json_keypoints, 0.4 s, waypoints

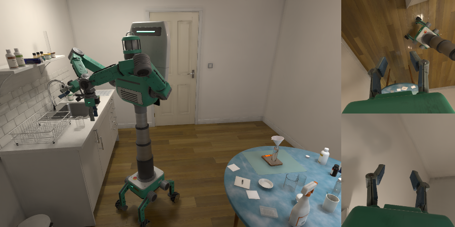R 548 -144 621, 95 21 -22, -1 73 68, 62. L 489 128 509, 0 0 -100, -72 -69 0, 56. Base. Camera 1022 1211 1010, -70 -60 -40, -65 76 -1
{"right": {"points": [434.0, -169.3, 646.6, 548.7, -173.4, 592.5, 548.0, -113.7, 648.6]}, "left": {"points": [489.9, 127.2, 629.1, 462.1, 101.5, 509.1, 516.9, 153.7, 509.1]}, "base": [0.0, 0.0, 0.000]}

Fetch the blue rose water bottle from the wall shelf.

{"right": {"points": [453.0, -207.5, 775.5, 548.4, -240.9, 699.0, 579.3, -218.2, 771.4]}, "left": {"points": [489.8, 127.5, 629.1, 462.1, 101.7, 509.1, 516.9, 153.9, 509.1]}, "base": [0.1, 0.0, 0.000]}
